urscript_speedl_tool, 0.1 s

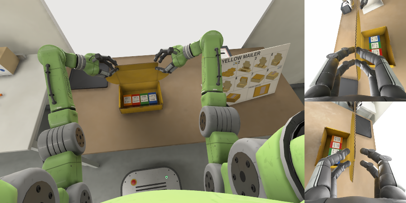R 34 542 520, -74 65 19, -13 -40 91, 26, tips 18 -21 147, 18 21 146, -18 21 147, -18 -21 147. L -184 542 492, 66 65 38, 13 39 -91, 0, tips 18 6 146, 18 -5 146, -18 -5 145, -18 4 146. Base. Camera 1535, 0 87 50, 100 0 0

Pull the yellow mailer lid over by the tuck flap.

speedl(in_tool([0.004, -0.002, -0.033, 0.00, 0.00, 0.00]), a=5) # right
rq_move(203) # right
set_thumb([0.000, 0.000, 0.000]) # right
set_index([0.000, 0.000, 0.000]) # right
set_middle([0.000, 0.000, 0.000]) # right
set_ring([0.000, 0.000, 0.000]) # right
speedl(in_tool([0.000, 0.000, 0.000, 0.00, 0.00, 0.00]), a=5) # left
rq_move(255) # left
set_thumb([0.000, 0.000, 0.000]) # left
set_index([0.000, 0.000, 0.000]) # left
set_middle([0.000, 0.000, 0.000]) # left
set_ring([0.000, 0.000, 0.000]) # left
set_base([0.000, 0.000, 0.00])
